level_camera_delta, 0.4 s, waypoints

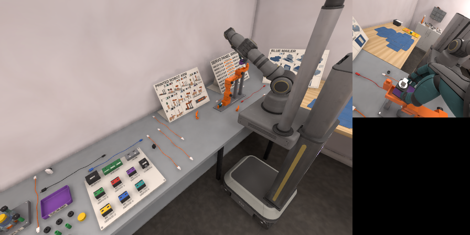R 448 474 1212, 21 94 27, 53 12 -84, 19, tips 14 22 104, 20 54 105, 5 54 105. Base. Camera 785, -7 62 78, 99 11 0

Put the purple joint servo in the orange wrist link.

R512527505488486493485t502519494i498490497m500491496
